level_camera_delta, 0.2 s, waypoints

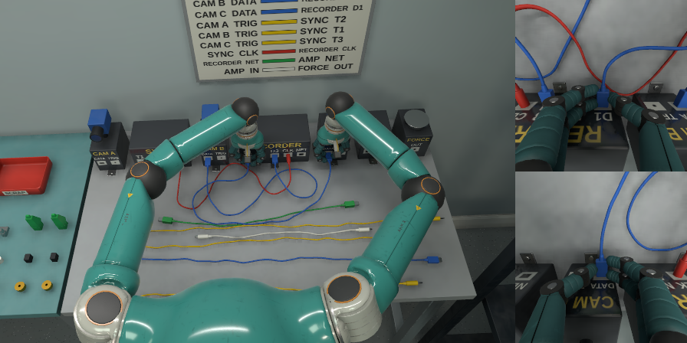R 180 1082 825, -1 100 9, -100 0 -8, 11, tips 0 -13 145, 12 15 146, -12 14 146. L -59 1085 817, 0 100 10, -100 0 2, 11, tips 0 17 145, 12 -12 146, -12 -11 146. Base. Camera 1913, -2 81 58, 100 3 0

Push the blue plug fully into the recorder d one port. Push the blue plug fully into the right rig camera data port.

R500499508501500500489t500521490i500484493m500484493 L499499509501500500489t500480491i500515493m500515493 B500500500
